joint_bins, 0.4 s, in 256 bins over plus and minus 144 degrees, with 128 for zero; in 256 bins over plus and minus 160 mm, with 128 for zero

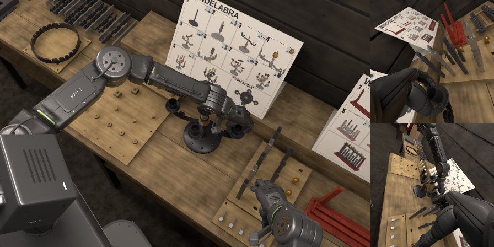R joints -40 118 43 110 130 -51 -35, 471 -226 324, 0 0 -100, 44 90 0, 81, tips 13 -10 103, 18 89 104, 3 89 105, -11 90 102, -24 88 86. L joints 94 18 -114 72 84 -36 28, 640 20 154, -1 2 -100, -83 56 2, 37, tips 14 -15 105, 20 -64 105, 6 -64 105, -8 -33 52, -18 -33 46. Torso joints 785. Base. Camera 188 -290 1190, 28 37 -89, 80 -59 1

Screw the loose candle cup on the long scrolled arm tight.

128 128 128 128 128 128 128 255 128 128 128 128 128 128 128 128 128 128 128 128 128 128 128 128 119 128 125 118 104 171 108 127 126 128 127 130 128 127 129 128 128 128 130 128 128 129 127 128 128 128
